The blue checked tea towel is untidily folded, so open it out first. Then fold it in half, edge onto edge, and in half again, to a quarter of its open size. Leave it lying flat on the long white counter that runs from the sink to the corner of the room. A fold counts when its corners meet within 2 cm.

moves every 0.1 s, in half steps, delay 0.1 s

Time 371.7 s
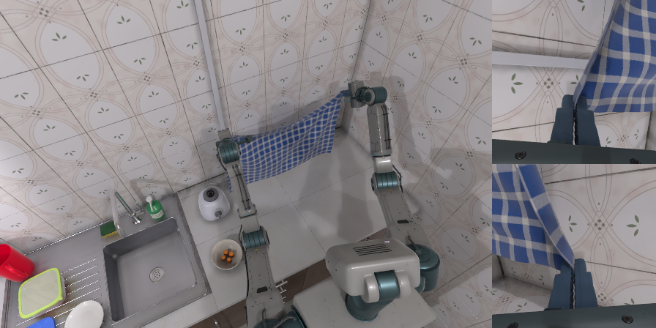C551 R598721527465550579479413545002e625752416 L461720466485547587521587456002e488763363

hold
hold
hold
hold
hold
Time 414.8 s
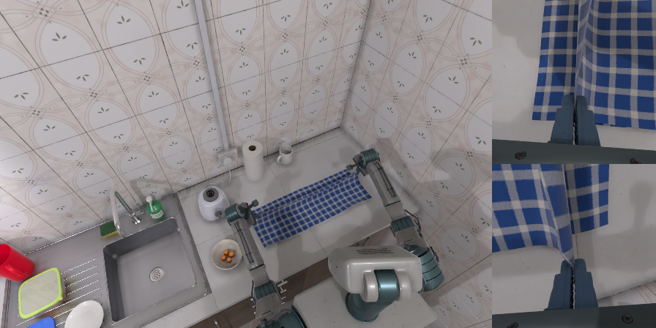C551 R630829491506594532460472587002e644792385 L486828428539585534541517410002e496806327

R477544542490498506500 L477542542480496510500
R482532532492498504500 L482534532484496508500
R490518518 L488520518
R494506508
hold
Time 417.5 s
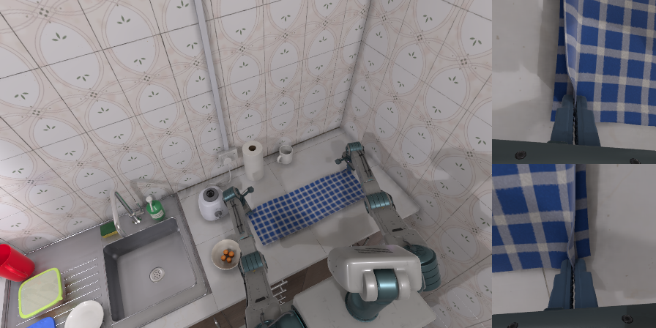C551 R625842504511599513458493591002e619773407 L481841439540591504542485410002e484784350

L498500498
hold
hold
hold
hold
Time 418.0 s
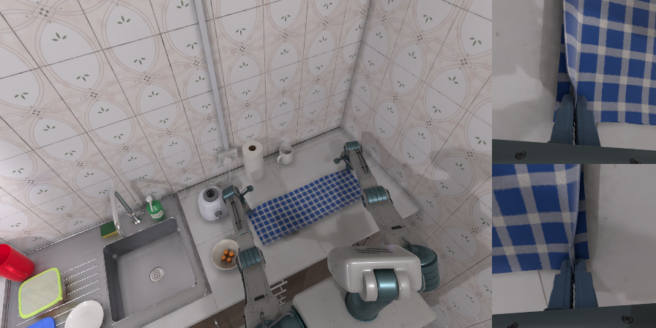C551 R624843504512599512458494591002e617770409 L481842439541591502542484411002e483783351

L498496496
hold
R498494492
hold
hold
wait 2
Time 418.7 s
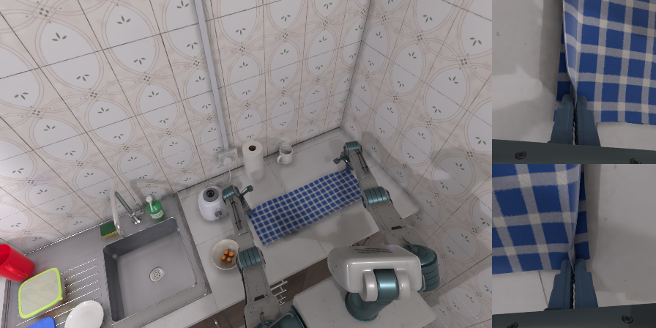C551 R624843504512598512458494591002e618771408 L481842439540591502542484411002e483783351

R502486488502500500500 L502486492504500500500
R506472482506500502500 L504474486510500500500
R510454470512502502500 L508458476520500500500
R515438462516502502500 L512446468528500498500
R517430454518502502500 L515436462532500498500
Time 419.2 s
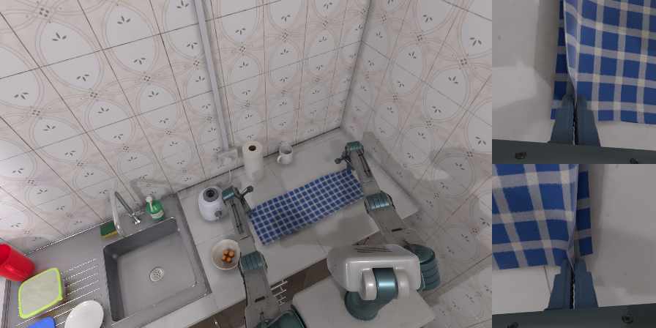C551 R626837500511598518459488590002e624780401 L482836436541591512542493409002e486790345

R517426452520500504500 L517434458534500497500
R515426452520500504500 L517434458534500499500
R515428452520500504500 L517434458534500499500
R517430450520502500500 L517432456534502497500
R521428450518502498500 L517430452534504493500
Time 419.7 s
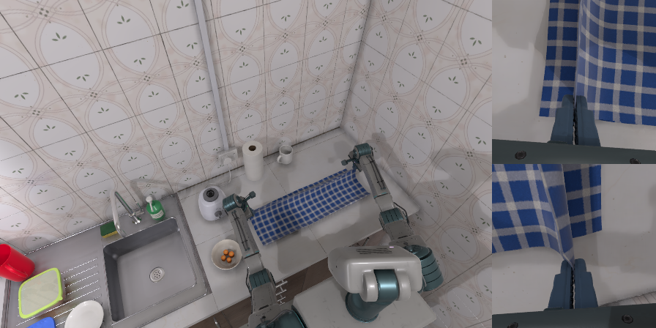C551 R629823492510595531460476588002e639790389 L486823429541586532542513410002e494803332

R521428448518504496500 L519430448532506492500
R523424446518504494500 L519430446532506490500
R523424444518504494500 L521430446530506490500
R523426442518504494500 L523430446530506490500
R523428440518504494500 L527430444530506492500
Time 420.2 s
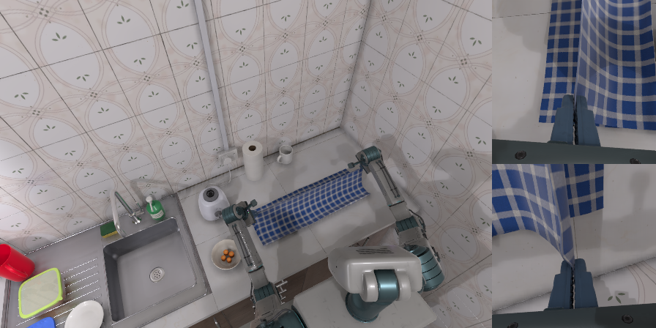C551 R634811482514590541461467586002e654790380 L489811420546576546540528413002e497810321

R523432438518504494500 L529430440530508492500
R525438434518506492500 L529434438530508490500
R529442432518506492500 L531438434528508490500
R533448423516506492500 L533444423522506490500
R539450415512506492500 L537448413518506490500
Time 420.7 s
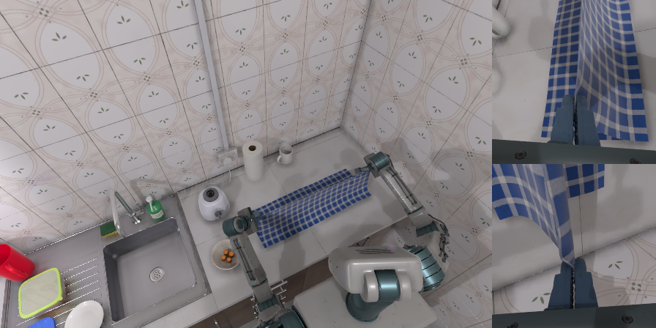C551 R640799469520583551462459583002e672784370 L496798407553563557538543418002e501815311

R541452409510506490500 L541450405514506490500
R541452409510506490500 L543454405512508490500
R537456417510506490500 L537460413512508490500
R527464434510506492500 L529470430510508490500
R513484462504504494500 L513486460506504494500
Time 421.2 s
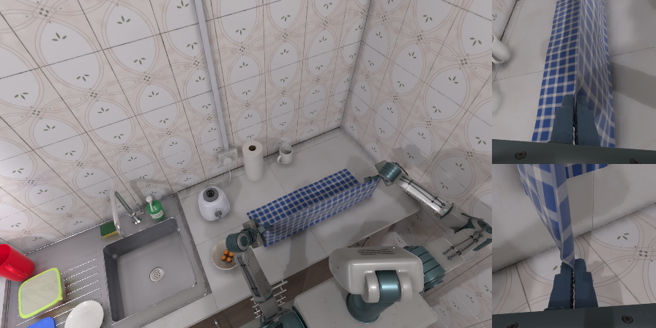C551 R647792454527578556462455581002e696756361 L504791392559555560538547420002e506819300

R500506492500502498500 L498506490500502498500
R488532526494500502500 L484532524494498502500
R481554550490498504500 L475552548488496504500
R473566562488496506500 L469564560484494506500
R469568562486494506500 L465566563482494508500
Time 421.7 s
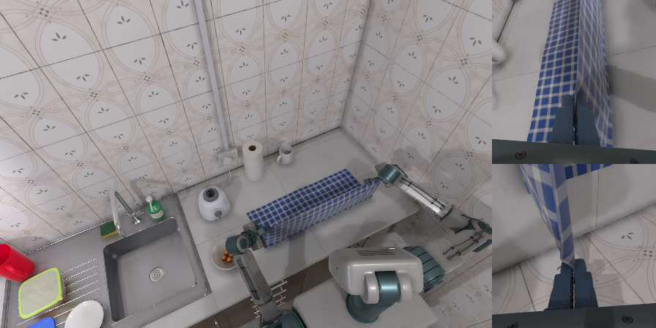C551 R644799460525581552462459583002e688771362 L501798397558558557538542418002e504819301

R467564561486494508500 L465566559480492510500
R469560556486494508500 L467564557478492510500
R471560556484494510500 L469564554476492512500
R473562556484494510500 L471562556476492512500
R473562556484494510500 L471562556476492512500
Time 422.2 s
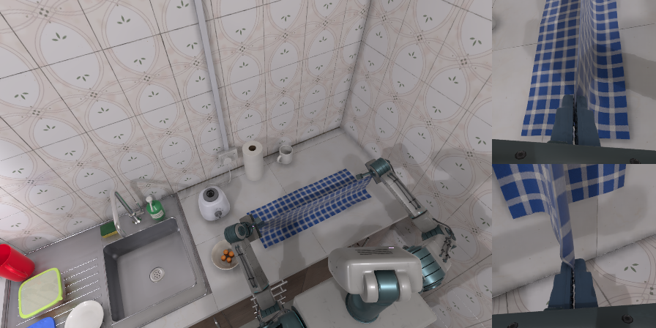C551 R639811470519588545461465585002e668788369 L496810407552569551539534414002e502816309

R471562556484494510500 L473562556474492510500
R471560554484494510500 L473560554474494510500
R469560554482494508500 L473560550472496508500
R471560554482496506500 L471562550470496508500
R471560554482496504500 L471562552468496506500
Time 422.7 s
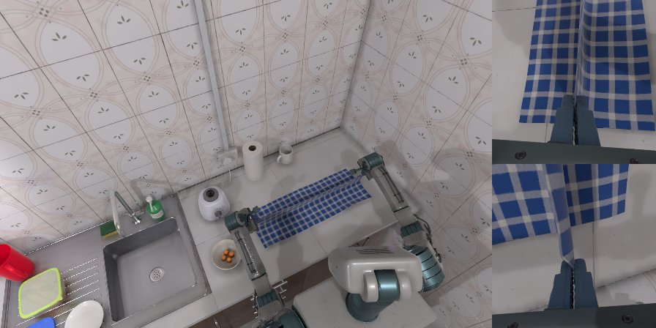C551 R633824482511594533460474588002e652793379 L490824419545581537541518411002e499811320

R473560554482498502500 L469562554466496507500
R475558554482498500500 L469562552466498507500
R477554550482498500500 L473556548466498507500
R479550546482498498500 L477552542466498507500
R481544538480498496500 L481544534466500505500
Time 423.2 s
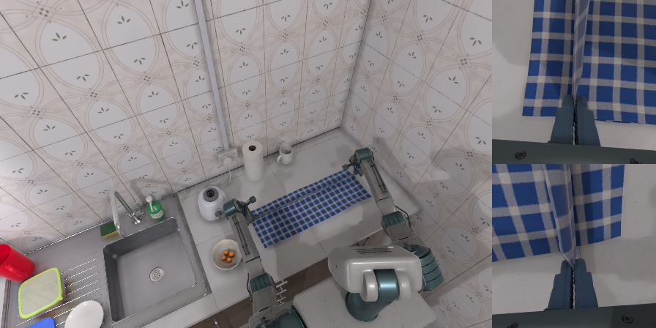C551 R629835492510597522459484590002e635790391 L485835429542588520542501409002e492801334

R482540532480500496500 L482540528466500505500
R484532524482500496500 L486530520470500502500
R488522514486500496500 L488522514476500502500
R492512506
hold
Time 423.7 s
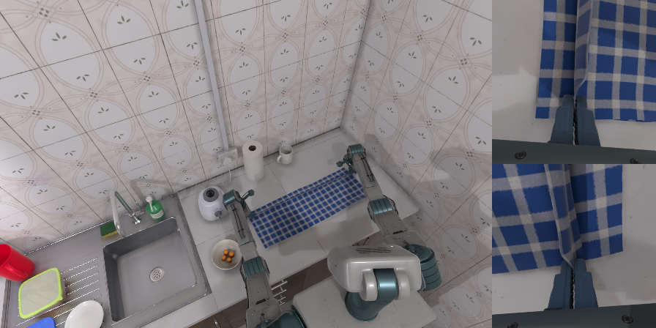C551 R626842498512599510458496591002e623780401 L482842434541591502542484411002e486790345

hold
hold
hold
hold
hold
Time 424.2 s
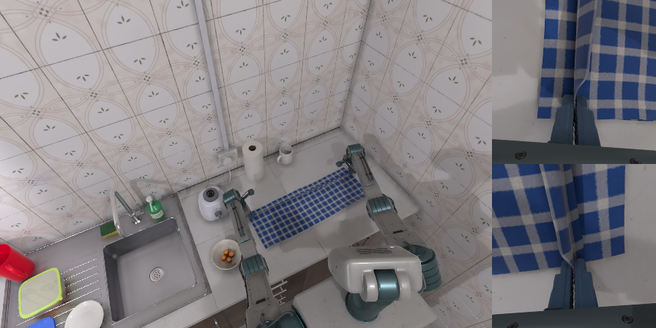C551 R626842497512599510458496591002e623780402 L482842434541591502542484411002e486789345

hold
R500496498
R500496498
hold
hold
hold
